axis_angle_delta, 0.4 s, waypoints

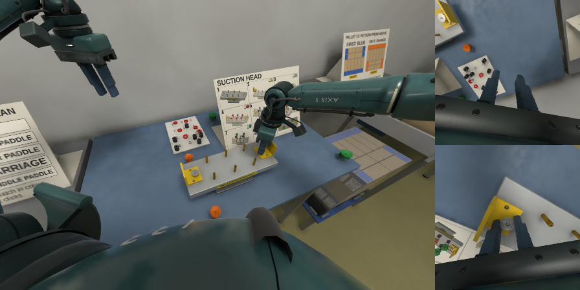R 498 -44 945, 0 0 -100, -98 20 0, 24. L 389 400 1162, 0 0 -100, -4 100 0, 28. Base. Head 15 46. Camera 107 21 1339, 67 18 -72, 26 -97 0

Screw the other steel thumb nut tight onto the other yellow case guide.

right position: 0.1 -0.1 0.1; rotation: 0.01 -0.03 1.00 1.4; gripper: 3.9
left position: 0.0 0.0 0.0
